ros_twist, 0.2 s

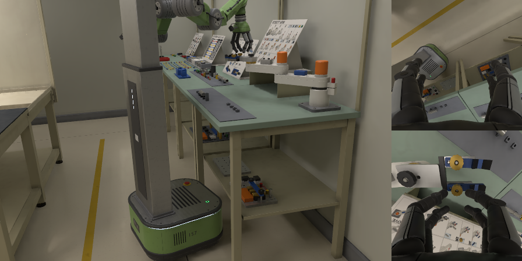R 459 -4 1031, 8 2 -100, -29 96 0, 32, tips 19 -24 147, 18 24 147, -18 23 147, -18 -23 147. L 22 539 992, 0 0 -100, 68 73 0, 126, tips 18 74 147, 18 -74 147, -18 -74 147, -18 74 147. Base. Camera -643 -1604 1196, 42 85 -30, 89 -46 -4

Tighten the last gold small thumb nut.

right_twist: {linear: {x: -0.020, y: 0.035, z: -0.003}, angular: {x: 0.00, y: 0.00, z: 2.19}}
right_gripper: {position: 0.032}
right_thumb: {thumb_x: 0.000, thumb_y: 0.000, thumb_z: 0.000}
right_index: {index_x: 0.000, index_y: 0.000, index_z: 0.000}
right_middle: {middle_x: 0.000, middle_y: 0.000, middle_z: 0.000}
right_ring: {ring_x: 0.000, ring_y: 0.000, ring_z: 0.000}
left_twist: {linear: {x: 0.000, y: 0.000, z: 0.000}, angular: {x: 0.00, y: 0.00, z: 0.00}}
left_gripper: {position: 0.126}
left_thumb: {thumb_x: 0.000, thumb_y: 0.000, thumb_z: 0.000}
left_index: {index_x: 0.000, index_y: 0.000, index_z: 0.000}
left_middle: {middle_x: 0.000, middle_y: 0.000, middle_z: 0.000}
left_ring: {ring_x: 0.000, ring_y: 0.000, ring_z: 0.000}
cmd_vel: {linear: {x: 0.000, y: 0.000}, angular: {z: 0.00}}
